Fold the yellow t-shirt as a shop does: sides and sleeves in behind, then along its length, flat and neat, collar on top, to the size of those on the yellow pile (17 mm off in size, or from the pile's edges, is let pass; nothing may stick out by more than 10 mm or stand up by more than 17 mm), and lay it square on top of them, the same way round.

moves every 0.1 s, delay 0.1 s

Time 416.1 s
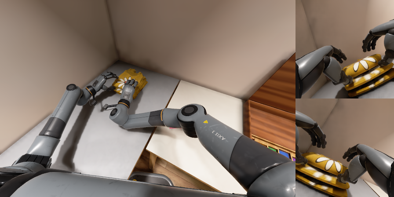C551 R470629374508558581528421554056t517512623i527584625m506584624r484584621e538587296 L444630384562558553472579446058t517490624i527416625m506416625r484416621e403610261

R501504501t500497501
R500503500t500495500
R500502499 L500501500
R500502498t500494500 L499500499
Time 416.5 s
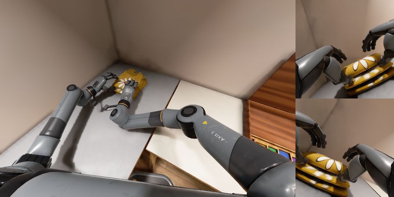C551 R470630374508558581528421554054t517514624i527584625m506584624r484584621e538588296 L444631384562558553472579446057t517490624i527416625m506416625r484416621e403610261

R499502497t499493500 L499500498
R498501496t499492500 L499500498
R498501495 L499500497
R498502494t499491500 L499500497
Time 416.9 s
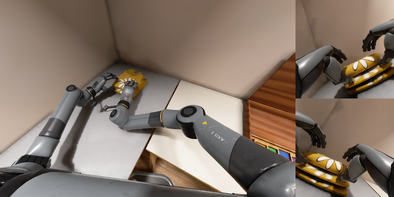C551 R470630373508558581528420554055t517513624i527584625m506584624r484584621e538588295 L444631383562558553472579446057t517490624i527416625m506416625r484416621e403610260

R498502493 L499500496
R497502493 L499500496
R497500493t500500499 L498500496
R497500492t500504500 L498500495
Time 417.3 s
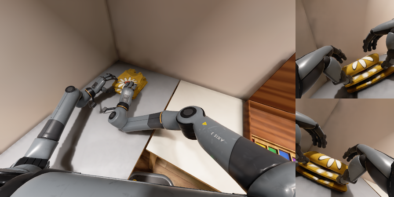C551 R469631370508558581528421554063t516505624i527584625m506584624r484584621e538589295 L443631382562558553472579446057t517490624i527416625m506416625r484416621e403610259

R498500495t500505500
hold
hold
hold
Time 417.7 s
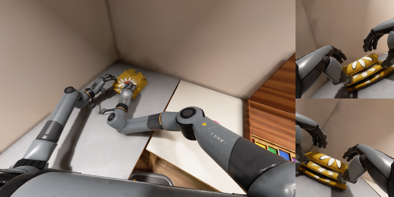C551 R468631368508558581528421554058t517509624i527584625m506584624r484584621e537589295 L443631381562558553472579446057t517490624i527416625m506416625r484416621e402610257

R501497501t500499500i500501500m500501500 L500497500t500502500i500499500m500499500r500499500
R501494502t500498500i500502500m500502500r500502500 L501494501t500503500i500498500m500497500r500498500
R502494504e502493505 L501494503
R502495505t500497500i500503500m500502500r500503500 L502495504t500502500i500498500r500498500
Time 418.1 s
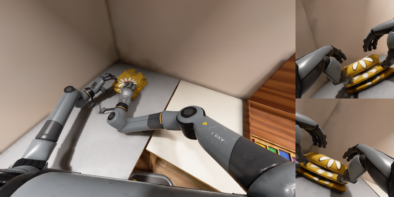C551 R468629369508558581528421554060t517509624i527585625m506585624r484585621e538589295 L443630381562558553472579446060t517491624i527415625m506415625r484415621e402610258

R503497508t500497500i500503500m500503500r500503500 L502497505t500503500i500497500m500497500r500497500
R505497511 L503497507i500498500m500498500
R505498511t500496500i500503500m500504500r500503500 L503498507t500504500i500497500m500496500r500496500
R504499509 L503499506m500498500r500498500
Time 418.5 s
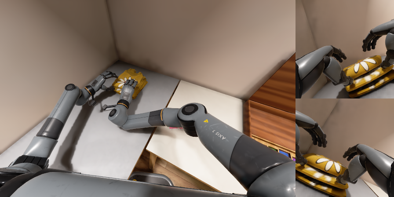C551 R470628373508558581528421554066t516506624i527588625m506588624r484588621e539587296 L444628384562558553472579446066t517494624i527412625m506412625r484412621e402609260

R503501506t500497500i500502500r500502500 L502501504t500503500i500497500m500498500r500498500
R502502504t501497500i500502500m500501500r500502500 L501502502m500499500r500498500
R502504502t501496500 L501502501
R502505502 L500503501m500499500r500499500
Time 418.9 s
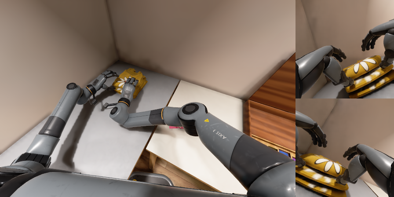C551 R470628375508558581528421554070t517504624i528591625m506591624r483591621e539586297 L445629385562558553472579446071t517497624i528409625m506410625r483409621e403609262

R501507502 L500505501
R501509502t499494499 L500506501t500501500
Rt499493499 L500505502
R500503501t499497499
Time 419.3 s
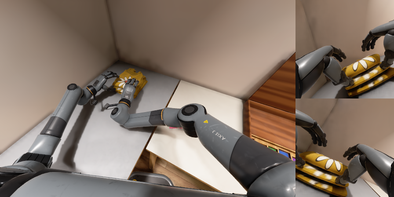C551 R471630375508558581528421554073t517502624i528591625m506591624r483591621e539587296 L445631385562558553472579446072t517498624i528409625m506409625r483409621e404610262

hold
hold
R499496497t500501500 L499496497
R497492495499500500500t500503500i500499500r500499500 L498492495t500499500i500501500r500501500
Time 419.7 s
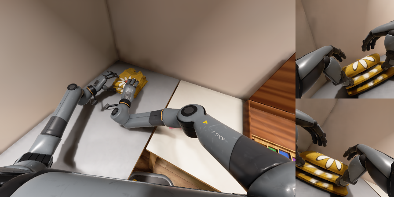C551 R471630375508558581528421554075t517500623i528591625m506591624r483591621e538587296 L445631385562558553472579446072t517498624i528409625m506409625r483409621e404610262

R498489496 L498490495499500501500m500501500e489492496
R499488497499500501500t500503500m500499500 L499489497498500501500m500500499e487490498
R500486500498500501500i500499500 L500486500498500501500t500495500i500503500m500501499r500501500
R501484502497500501500i500499500r500499500 L502484502497500501500t500499500i500501500r500501500
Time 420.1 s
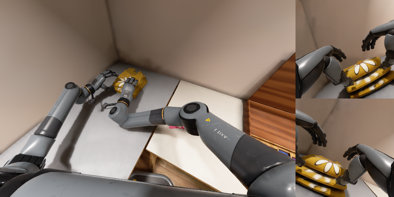C551 R470626374507559580529422555071t517503623i528590625m506591624r483591621e540586297 L444626384561559552471578444071t517497624i528410625m506409624r483409621e400607260

R502481505497500502500i500499500m500499500 L503481504497500502500m500501500r500501500
R503480506496500502500t500501500i500499500m500499500r500498500e509487508 L503481505496500502500t500501500m500501501r500501500
R502484507496500502500i500499500 L503484506495500502500r500501500
R503488509495500503500t500502500i500499500m500499500 L504488508495500502500t500499500i500501500r500501500
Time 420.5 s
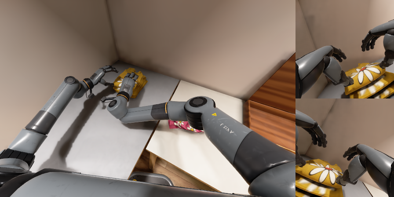C551 R471618376506564577531426560069t517504623i527589625m506590624r484589621e543582300 L445619386560564549469574440068t517496624i527411625m506410624r484410621e394601262

R504494511495500503500i500499500 L505494511495500503500m500501500r500501500
R506497513495500503500i500499500m500498500r500499500 L507497513495500503500t499500500m500500499r500501500
R507500517495500503500i500499500m500499500 L508499516495500503500t500496500i500503500m500501499r500501500
R508500520494500503500i500499500m500499500r500499500 L510500520494500503500t500499500i500501500r500501500
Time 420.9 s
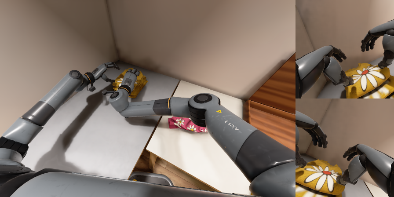C551 R472616381503570572534432565067t517505623i527588625m506588624r484588621e546579302 L447617390557570544467568435067t517495624i527412625m506411624r484411621e390593268

R510500523494500503500i500499500m500499500 L511500523494500504500t500496500i500503500m500502500r500501500e503481528
R510500524494500503500t500501500i500499500r500499500 L511500524494500504500t500501500i500501500m500500501r500501500
R510501524494500504500i500499500e501493503 L511500525494499503500t500500499i500500501m500501501r500501500
R510500524494500504500t500502500i500499500m500499500r500499500 L512500524494499503500t500501500i500499500m500501500r500501500
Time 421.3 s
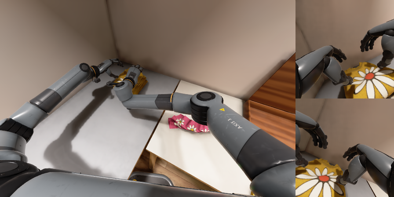C551 R476617390500576565537440571065t517506623i527587625m506587624r484588621e547578302 L452617400554576536463560429063t517493624i527414625m506412625r484412621e392586280

R509500522494500503500 L511500522494500504500r500501500
R508501520495500503500 L510501520495500504500m500501500
R506501516496500502500 L507501516496500503500t500499500
R505502512496500502500 L506502512497499502500
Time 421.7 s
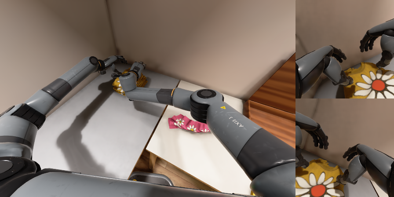C551 R480617400496581558540448576063t517507623i527587625m506587624r484587621e546576303 L456618409550581530461552424064t517494624i527414625m506413624r484413621e399582291

R504502508497500502500 L504503508497499502500
R503503506498500501500 L503504505498500501500
R503506505498500501500 L503506505498500501500
R502508504498500501500 L502508505498500501500
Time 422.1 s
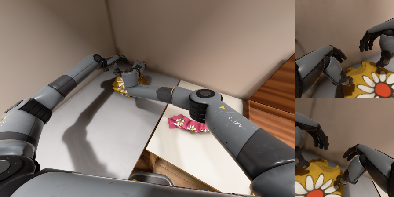C551 R481619403494584554541452578063t517507623i527587625m506587624r484587621e545576303 L458620413548583527460548422062t517493623i527414625m506413625r484413621e403581296

R501511503498500501500 L502510504498500501500
R501512503498500501500 L502511503498500501500
R502513503498500501500 L501512503
R502514502 L501513502499500501500
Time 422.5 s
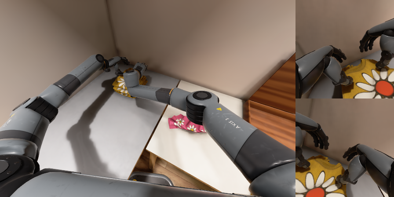C551 R482624405493585552541455579063t517507623i527587625m506587624r484587621e543577302 L458624414547585524459545421062t517493623i527414625m506413625r484413621e406582299

R501515501 L501514502
R500513501500500501500 L501513501
R499508499 L500508499
R499503496t500500501 L499503497
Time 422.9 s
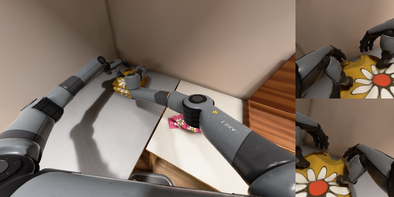C551 R482629405492586551542457580063t517508623i527587625m506587624r484587621e540579301 L459630415547585523459544420062t517493623i527414625m506413625r484413621e410584300

R499502495e504498502 L498501497
R498502496 L499502497t500501500
R498501496t499496500 L499501497t500502500
R498501495t498494500 L498501496
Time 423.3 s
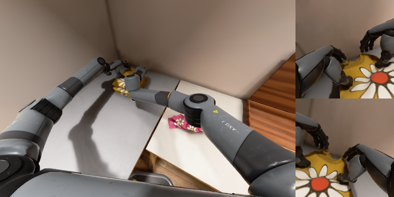C551 R481630404492586551542456580058t518512624i527587625m506587624r484587621e541579301 L458630414546585523459544420061t517491623i527414625m506413625r484413621e408584299

R498501495t498493500 L499500496
R498501495t498492500 L499500497t500503500
R498501496 L499501497
R498502496t498492499 L499501497t500504500e495497498
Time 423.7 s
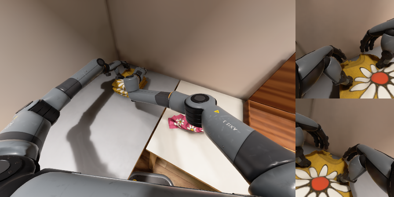C551 R481630402492586551542456580060t517510624i527587625m506587624r484587621e542579301 L458630412546586523459544420061t517491623i527414625m506413625r484413621e407585298

R497502495 L498501497
R497502494t499492499 L498500497
R498502495t499492499 L498501496t499503500
R498502495 L499501497
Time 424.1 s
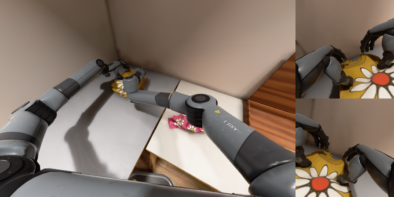C551 R480630400492586551542456580062t517508624i527587625m506587624r484587621e543580301 L457630411546585523459544420062t517493624i527414625m506413625r484413621e405584297

R498502495 L499501497t499503500
R498502496 L498501497
R498502497t498493500
Lt499504500
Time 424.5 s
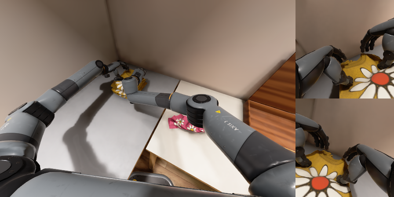C551 R479630399492586551542456580063t517507623i527587625m506587624r484587621e544580301 L456630409546586523459544420062t517492624i527414625m506413625r484413621e403584295

hold
hold
R500492499t498492499i500501500m500501500r500501500 L500491500t499505500i500499500m500499500r500499500
R500483499t498490499i500503500m500503500r500503500 L500482499t499507500i500497500m500497500r500497500
R500479499t499491499 L500478499t499507499
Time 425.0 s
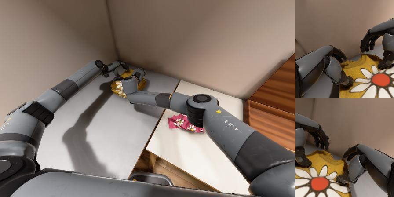C551 R479628398492586551542457580065t516505624i527587625m506587624r484587621e544579301 L456629409546586523459544420064t517494624i527413625m506413625r484413621e403583295

R500480498t501498500i500504500m500504500r500504500 L500479498t500503500i500496500m500496500r500496500
R501484498501500499500t502503500 L501484498t501499500
R500489498t501502501i500504500m500504500r500504500 L500489497t501500500i500496500m500496500r500496500
R498494495 L498494495
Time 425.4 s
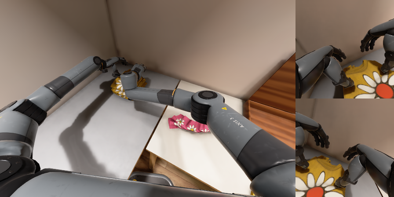C551 R479620398492585551542456580076t516499623i528591625m506591624r483591621e547577303 L456621409546585523459544420074t516500624i528409625m506409625r483409621e400580294

R497496491e504497502 L495497491501500500500t500503500i500497500m500497500r500497500
R494498485500499500500t500498500i500503500m500503500r500503500e506498501 L493498485t500503500i500497500m500497500r500497500
R492498481t500497500i500503500m500504500r500503500e504501500 L492499480500499500500
R489499476t500496500i500504500m500505500r500505500e502503499 L490499477500499499500t500504500i500496500m500496500r500496500
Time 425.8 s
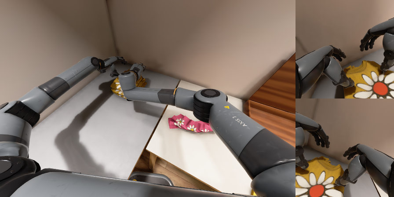C551 R478618393492585552541455580079t516499624i528594625m506594624r483594621e549576303 L454619405546585524459545421079t517501624i528406625m506406625r483405621e395578290

R488499475501499500500m500503500r500503499 L489500474t500502500
R488499475t501496500i500504500m500504500r500504499 L489499475t500505500i500496500m500495500r500495500
R490500477 L490499476500500500500t500502500m500497500r500497500
R491500480t501497499i500503500m500504500r500504500 L492500480t500504500i500496500m500496500r500496500
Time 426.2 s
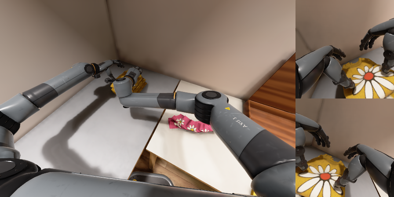C551 R473618383492585552540455580088t516494624i528599625m506599624r483599621e551578303 L450618394547585525460545420087t517505624i528401625m506401625r483401621e387576281

R493501483i500502500 L494501484500500500500i500498500e490490487
R494502487t500497499i500503499m500503500r500503500 L495503488t500503499i500497500m500496500r500497500
R495505491t500498500i500501500r500501500 L496505490i500499500m500498500
R496510493t500497499i500503499m500503500r500503500 L497510492t500503499i500498499m500497499r500497500
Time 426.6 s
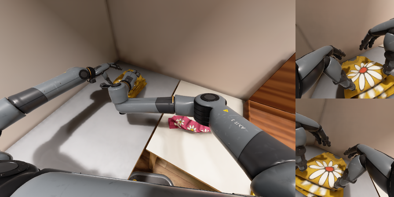C551 R470618376492585552540455580095t517491623i529602625m506603625r482603621e550580302 L447619387547585526461546420095t517509623i529397625m506397625r482397621e382572275

R497513493500500499500t500500501i500500501m500501500r500501500 L497512493t500501500i500499500m500499500r500499500
R498515494t500498499i500502499m500503500r500503500e497504498 L497515494t500503499i500498499m500497500r500498500
R498516495t500499500e497504498 L498515495t500499500i500501500m500501500r500501500
R498516496t500498500e498505497 L499515496t501501500i500498500m500498500r500498500
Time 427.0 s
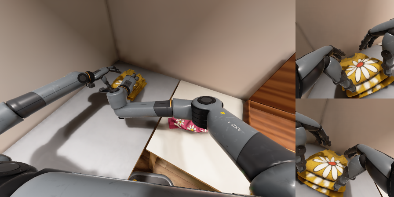C551 R469623373492585552540454580096t517489622i529603624m506605625r482605621e548582301 L446623384547585525460545420096t516512622i529395624m506394625r482395621e382574272

R499514497i500501500 L499514498m500499500
R500512499 L499513499
R500512500 L500511500
R500511500 L500510500
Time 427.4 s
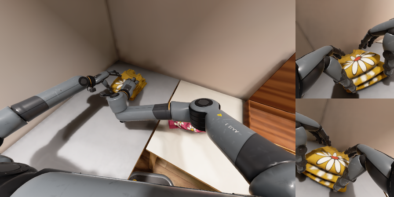C551 R468629371492585552540454580096t517487622i529607623m506607625r482607621e547584300 L445630382547585525460545420096t517512622i529394623m506393625r482393621e383578271

R501510500 L501510500
R501509500 L501510500
R501510501499500501500 L500510501499499501500
R501510501 L500510501
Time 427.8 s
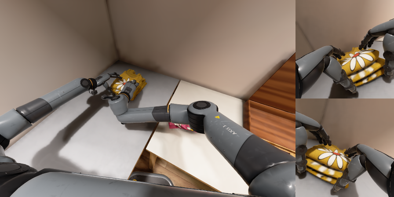C551 R468634372492585552540454580096t517487622i529606623m506607625r482607621e546586299 L445634383547585525460545420096t517513622i529394623m506393625r482393621e384581272

R501509501 L501509502
R501508501 L501509502499500500500
R501508502 L501508502
L501505501
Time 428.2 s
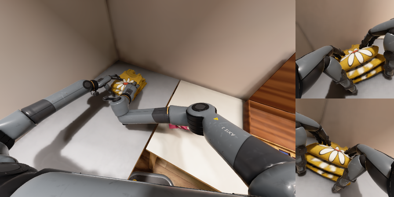C551 R468638372492585552540456580096t517487622i529606623m506607625r482607621e545587298 L445638383546585524461544419096t517513622i529394623m506393625r482393621e386583273

hold
hold
hold
R500501500499500500500i500499500m500499500 Lr500501500
Rt500501500r500498500 L500501501499500501500t500499500i500501501m500501500r500502500
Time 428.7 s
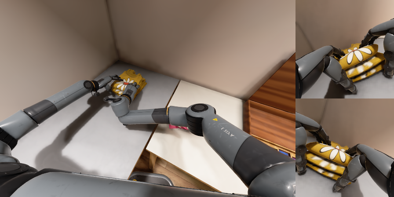C551 R469639373492585552540455580096t517487622i529606623m506607624r482607621e545588297 L446639384546585524461544419096t517513622i529394623m506393625r482393621e386584273

R500501500499500501500t500505502i500497501m500498501r501494500
Rt500502501i500499501m500498500r500498500 L500501500t500499500i500502501m500502500r500502500
Ri500498501 Lm500502500r500502500
Ri500497501m500497500r500501500 Lt500499501i500501500m500503500r500503500
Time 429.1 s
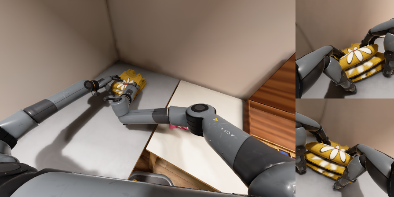C551 R468639372491586551540457581096t517490623i529606624m506606625r482603621e545588297 L446640384545586524460543419096t517511622i529396624m506394624r482394621e386583273

R500501500m500497500 Lm500503500r500503500
R500501500500500499500t500502500i500497501m500497500r500499500 L500501499500500499500t500498501i500501500m500504500r500504500
R499501499t500505502m500499501r500495500 Lm500504500r500504500
R499501498501500500500t500502501i500497501m500497501r500498500 L499501499t499497501i500502501m500505501r500505500
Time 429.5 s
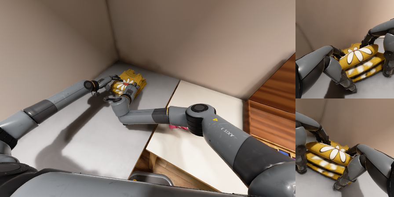C551 R468639372492586551540456580096t517491623i529604624m506604624r482603621e545588297 L445640383546586524461544419096t517510623i529397624m506396624r482397621e386583273

R499501498501500500500m500496500r500499500e499497501 L499501498501500500500m500505501
R499501499501500499500t500501500m500497500r500499500 L499501498t500497500i500503500
R499500499501500499500t500501500i500499500m500501500r500497500 L499501498501500499500t500496501i500503501m500502500r501506501
R499500498502500499500t500506501i500496501m500499500r500496500 L499501498502500499500t500498500i500500499m500502500r500502501
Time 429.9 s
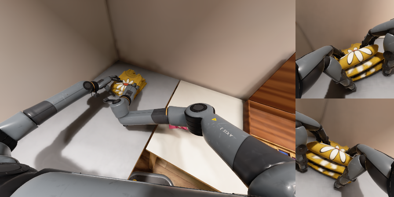C551 R468640372492585553540454579093t517493624i529603625m506602625r483600621e544587297 L445640383546585525461545420090t517506624i528400625m506399625r483400620e386584272

R499500498502500499500t500502500i500495500m500495500r500498500 L499501498502500499500t500498501i500501500m500501500r500504501
R498500498502500499500t500503500i499494500m500495500r500498500 L499501498502500499500t500493501i500504500m500502500
R498501497502500499500m500495500 L499501497502500498500t500498500i500500499m500505500r500502500
R499501497503500499500t500502500i500498501m500499500r500496500 L499500497503500498500i500498498
